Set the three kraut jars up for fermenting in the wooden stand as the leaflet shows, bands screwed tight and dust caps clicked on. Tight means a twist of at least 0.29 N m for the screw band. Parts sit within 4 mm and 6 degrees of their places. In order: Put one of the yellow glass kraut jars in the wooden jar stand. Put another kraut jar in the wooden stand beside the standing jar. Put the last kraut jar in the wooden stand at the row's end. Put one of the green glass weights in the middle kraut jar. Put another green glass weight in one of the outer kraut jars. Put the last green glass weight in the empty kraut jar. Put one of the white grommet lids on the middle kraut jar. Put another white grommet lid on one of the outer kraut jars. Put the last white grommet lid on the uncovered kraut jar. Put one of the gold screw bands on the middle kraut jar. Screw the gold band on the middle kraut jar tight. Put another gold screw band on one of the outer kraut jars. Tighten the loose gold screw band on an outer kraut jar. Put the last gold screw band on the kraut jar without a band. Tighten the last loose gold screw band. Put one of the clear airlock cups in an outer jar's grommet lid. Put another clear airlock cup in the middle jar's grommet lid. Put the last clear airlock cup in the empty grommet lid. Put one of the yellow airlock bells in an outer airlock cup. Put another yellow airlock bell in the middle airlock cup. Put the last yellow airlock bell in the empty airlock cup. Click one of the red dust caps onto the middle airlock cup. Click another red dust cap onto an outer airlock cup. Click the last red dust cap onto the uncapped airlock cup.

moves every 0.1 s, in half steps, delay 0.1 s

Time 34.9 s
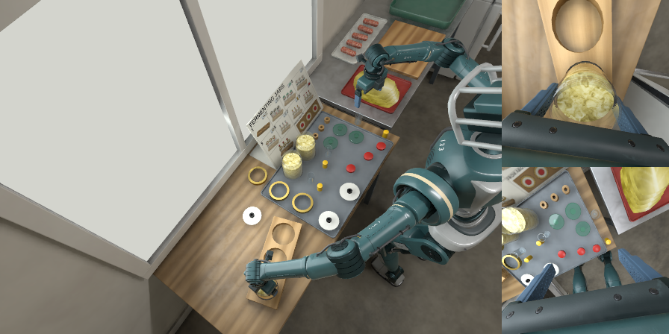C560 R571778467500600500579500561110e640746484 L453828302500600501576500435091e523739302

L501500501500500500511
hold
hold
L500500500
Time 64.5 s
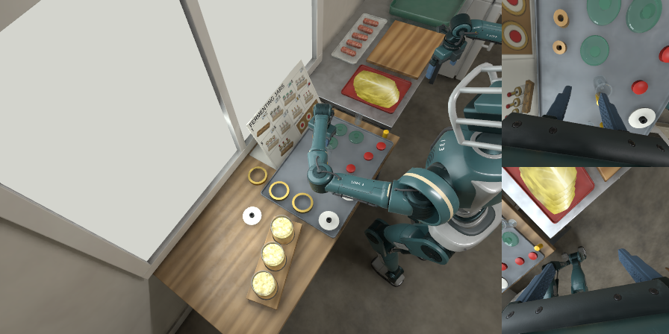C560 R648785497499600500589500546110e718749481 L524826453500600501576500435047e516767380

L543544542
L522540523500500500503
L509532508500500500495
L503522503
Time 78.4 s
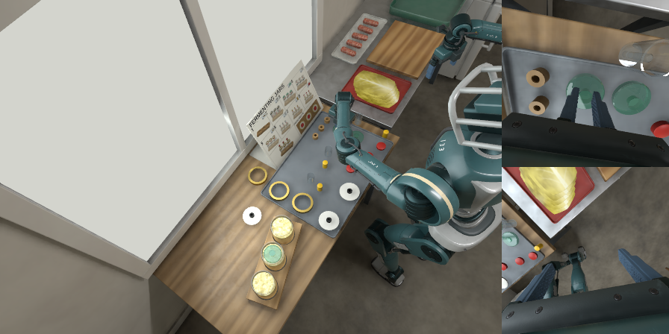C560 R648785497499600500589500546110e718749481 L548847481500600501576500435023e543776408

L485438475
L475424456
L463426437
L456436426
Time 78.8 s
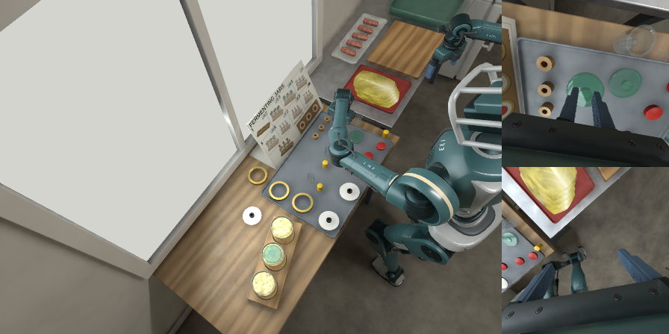C560 R648785497499600500589500546110e718749481 L545835476500600501576501435024e534771403

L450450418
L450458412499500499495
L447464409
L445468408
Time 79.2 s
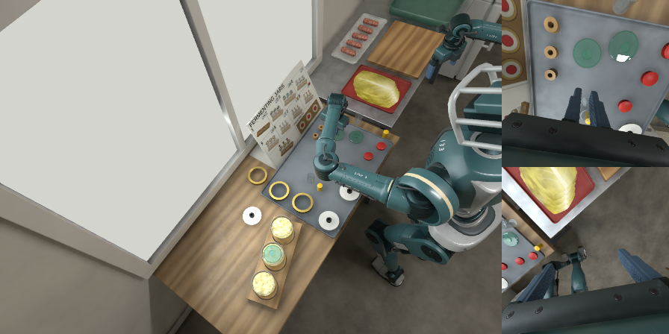C560 R648785497499600500589500546110e718749481 L535824459500600502576501435015e519766386

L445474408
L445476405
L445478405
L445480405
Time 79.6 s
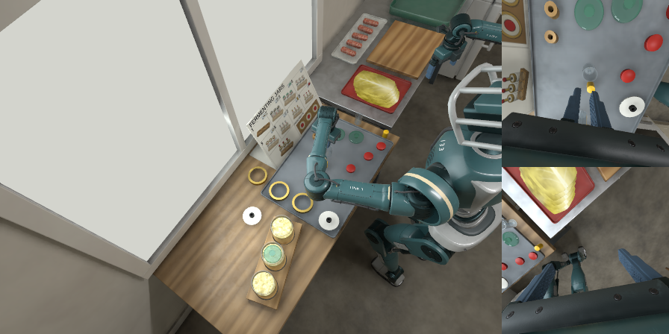C560 R648785497499600500589500546110e718749481 L524818440500600502576501435017e510763366

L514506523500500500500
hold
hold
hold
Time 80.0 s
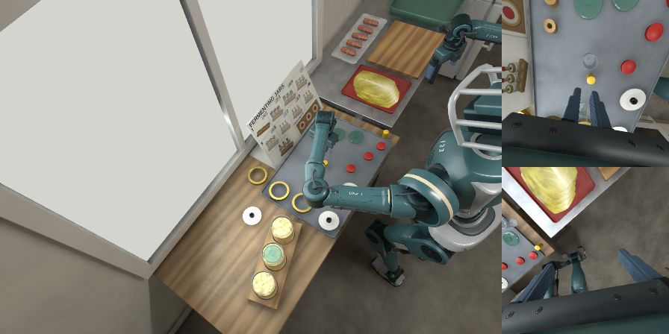C560 R648785497499600500589500546110e718749481 L523818438501600502575501434017e510763364

hold
L511510518500500500504
L523520537499500499516
L534532558
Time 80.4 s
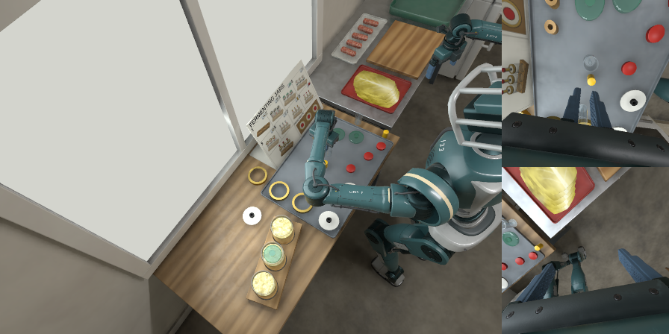C560 R648785497499600500589500546110e718749481 L523818439500600502576501435021e510763365

L544542574500500500515
L551548586
L554550589501500501504
L553550588
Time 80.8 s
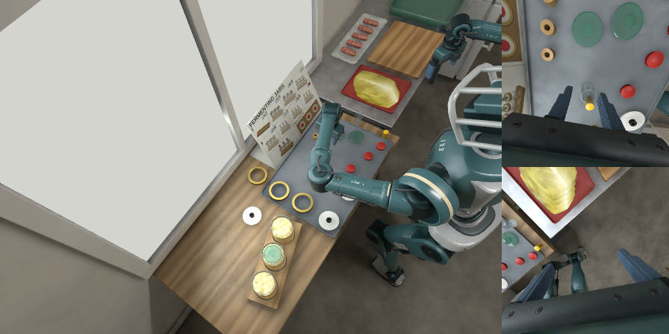C560 R648785497499600500589500546110e718749481 L532826453501600501576500435044e516767381

L550546582
L539536564
L527526545500500500500
L516514530
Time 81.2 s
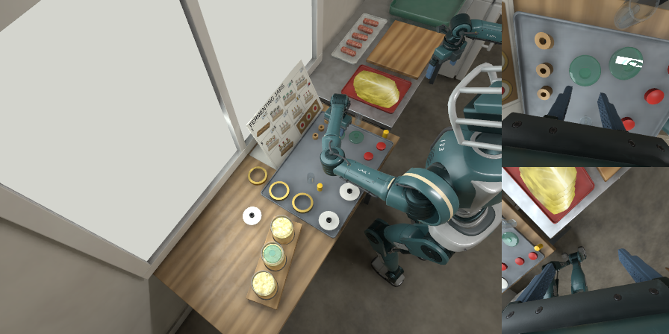C560 R648785497499600500589500546110e718749481 L542836470501600501576500435045e529772397

L511508518
hold
hold
L500500500
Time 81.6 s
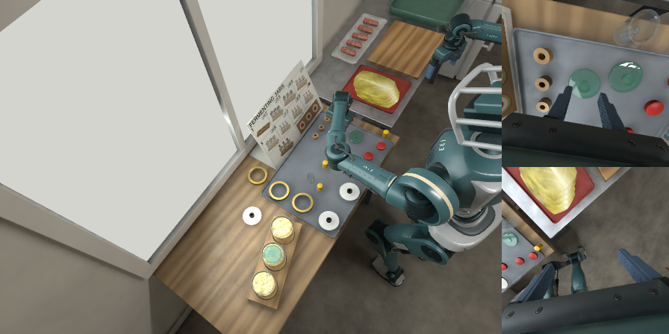C560 R648785497499600500589500546110e718749481 L544838474501600501576500435045e533773401

hold
L500502500
L499510501
L499522501
L499532501
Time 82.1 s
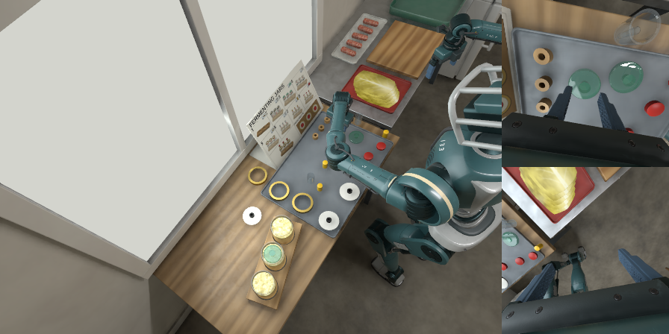C560 R648785497499600500589500546110e718749481 L544839474501600501576500435045e533773401

L499532501
L499524501501500501500
L499518501501500501469
L500512500
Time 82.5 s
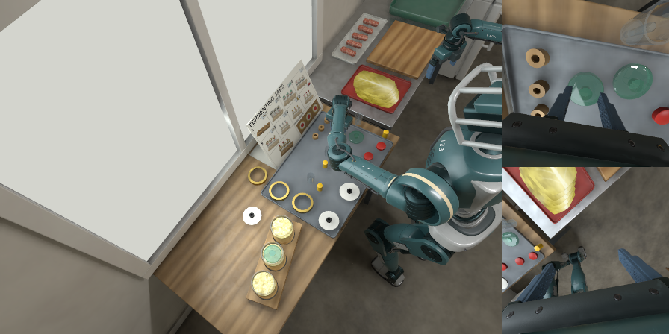C560 R648785497499600500589500546110e718749481 L544845475500600501576500435045e535776402

L500508500
hold
hold
hold
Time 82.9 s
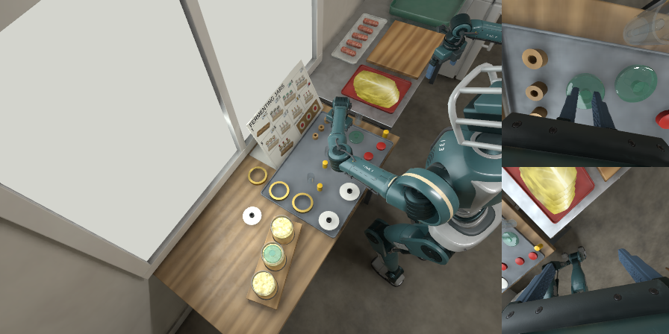C560 R648785497499600500589500546110e718749481 L544847475500600501576501435023e535777402

hold
hold
L500480497
L497458492
L486434477
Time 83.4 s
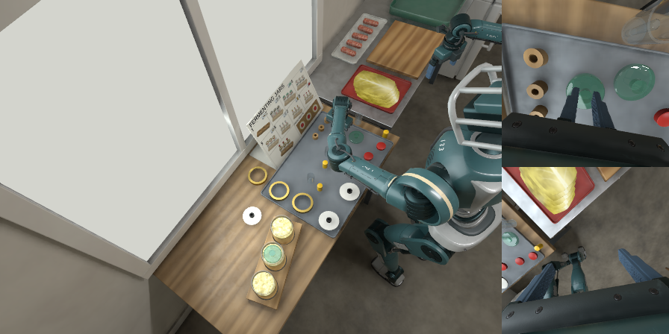C560 R648785497499600500589500546110e718749481 L544844474500600501576501435023e535776402

L475420456499500499500
L463420440
L455430425
L450442415
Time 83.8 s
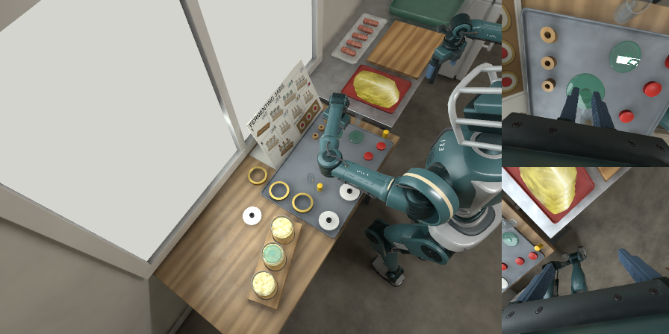C560 R648785497499600500589500546110e718749481 L538829464500600501576501435023e525769393

L447450409
L445460408
L444466407
L444470404
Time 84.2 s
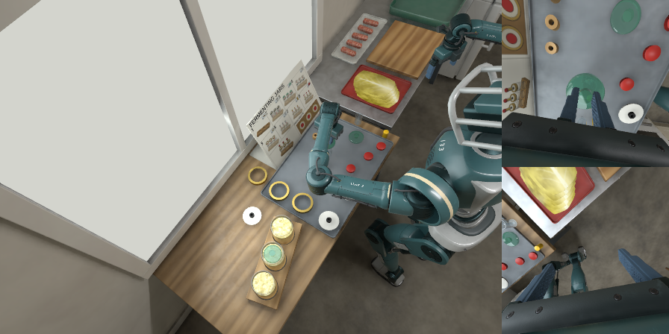C560 R648785497499600500589500546110e718749481 L527819446500600502576501435023e513764375

L444474401
L442478403
L442482403
L444484401
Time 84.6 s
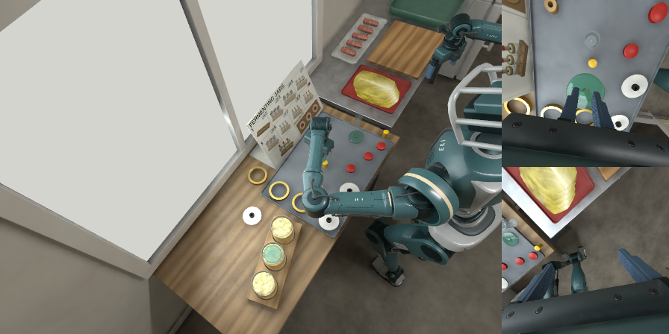C560 R648785497499600500589500546110e718749481 L515814425500600501576501435023e508761354

L444484401
L442484403
L444484404
L442486403
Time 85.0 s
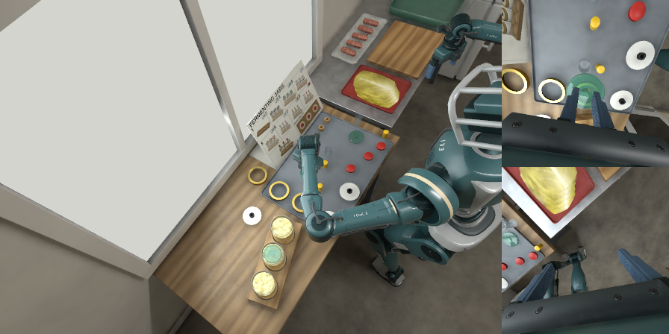C560 R648785497499600500589500546110e718749481 L502810405500600501576500435023e509759332

L445486402
L445486402
L444486404
L442488403
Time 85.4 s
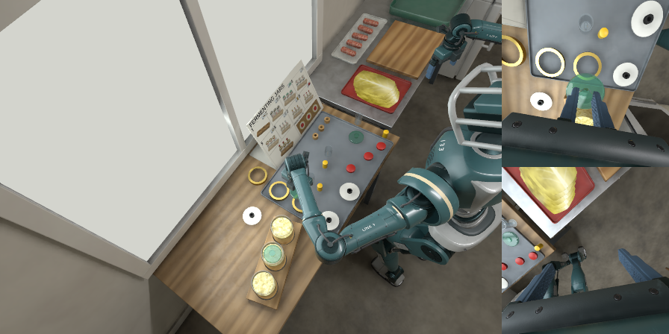C560 R648785497499600500589500546110e718749481 L491808384501600501576500435023e514757314

L442490403
L445494405
L450500412
L459506431
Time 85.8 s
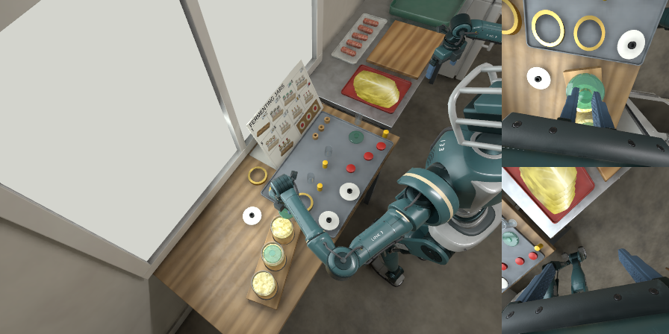C560 R648785497499600500589500546110e718749481 L479806364501600501576500435023e521754302

L472508453
L484510473
L492510485
L497508495
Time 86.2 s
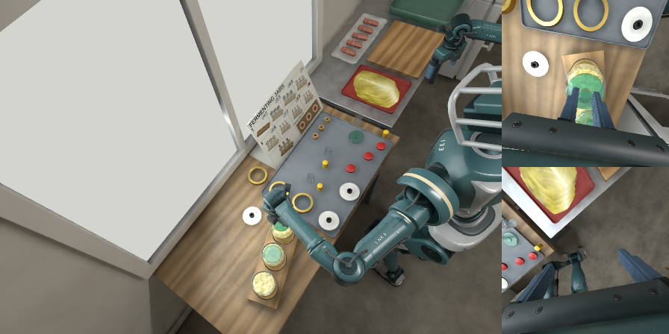C560 R648785497499600500589500546110e718749481 L473808355501600501576500435023e524753298

hold
hold
L501498501
L501500501
L500506500
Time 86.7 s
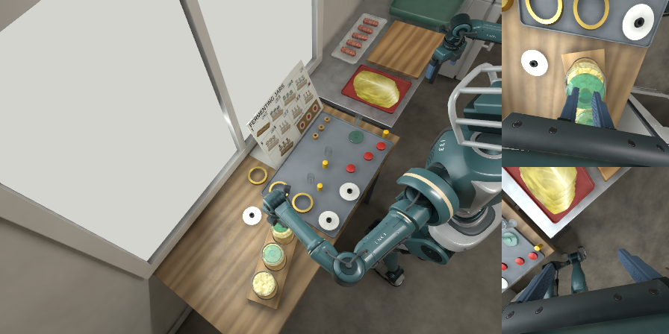C560 R648785497499600500589500546110e718749481 L473809354500600501576500435023e524753298

L500514500
L499514501
L499512501
L500512500
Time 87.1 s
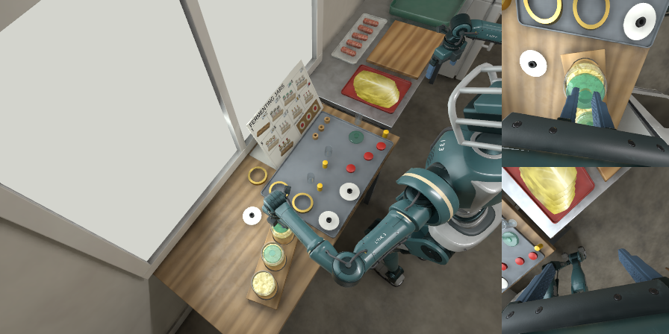C560 R648785497499600500589500546110e718749481 L473811355500600501576500435023e524753298

L501514499
L501516499
L501520499
L501522501
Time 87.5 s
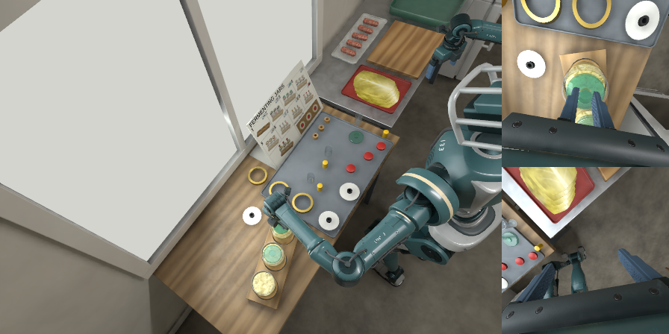C560 R648785497499600500589500546110e718749481 L473814354500600501576500435023e524753298

L501520501
L500516500
L500514500
L500510500
